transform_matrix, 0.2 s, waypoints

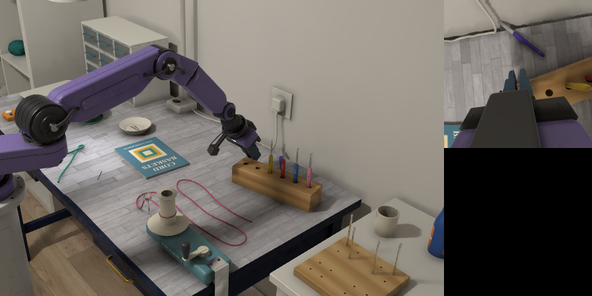R 738 -9 62, 57 3 -82, 5 -100 0, 11. Camera -197 -964 813, 57 67 -48, 77 -64 2
matrix: 0.824 0.047 0.565 0.738 0.039 -0.999 0.027 -0.009 0.566 0.000 -0.825 0.062; gripper: 0.011

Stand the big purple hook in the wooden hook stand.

matrix: 0.855 0.047 0.516 0.715 0.041 -0.999 0.024 -0.013 0.516 0.001 -0.856 0.060
